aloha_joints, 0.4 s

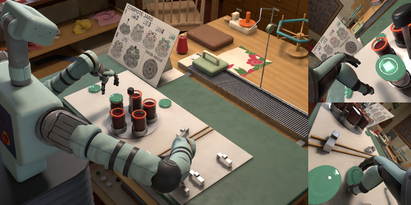R joints 46 75 -67 104 87 -33 1, 464 -276 20, 0 0 -100, 70 71 0, 53, tips 13 6 105, 18 71 105, 3 72 105. L joints 30 24 -17 122 59 -135 92, 475 197 126, 0 0 -100, -98 -21 0, 71, tips 13 3 104, 18 -81 105, 3 -81 105. Torso joints 259. Base. Camera -345 -1130 1195, 50 63 -60, 77 -63 -1
[0.522, 0.422, -0.291, 2.123, 1.022, -2.350, 1.605, 0.88, 0.013, 0.003, 0.104, 0.018, -0.081, 0.105, 0.003, -0.081, 0.105, 0.810, 1.305, -1.161, 1.807, 1.520, -0.569, 0.019, 0.66, 0.013, 0.006, 0.105, 0.018, 0.071, 0.105, 0.003, 0.072, 0.105, 0.259, 0.000, 0.000, 0.000]

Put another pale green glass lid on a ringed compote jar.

[0.387, 0.656, -0.164, 2.028, 0.998, -1.887, 1.226, 0.90, 0.013, 0.003, 0.104, 0.018, -0.082, 0.105, 0.003, -0.082, 0.105, 0.854, 1.321, -1.149, 1.879, 1.479, -0.635, 0.150, 0.47, 0.014, 0.022, 0.103, 0.018, 0.060, 0.104, 0.004, 0.066, 0.104, 0.259, 0.000, 0.000, 0.000]
